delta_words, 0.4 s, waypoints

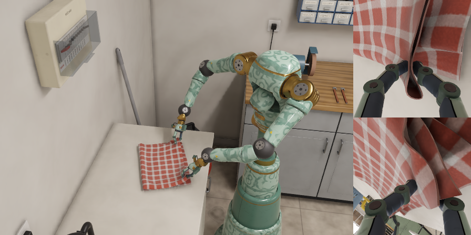R -13 1230 1503, -27 74 -62, 69 60 42, 0, tips 0 0 96, 0 9 99. L 28 1228 1254, -61 79 5, 79 61 4, 0, tips 0 4 99, 0 -6 99. Camera 2169, 0 58 81, 100 1 0

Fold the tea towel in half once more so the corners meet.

R right 14 down 16 away 9 tipnear 1 tipleft 5t500519487i500467476 L right 16 down 15 away 9 tipleft 2t500476483i500532476
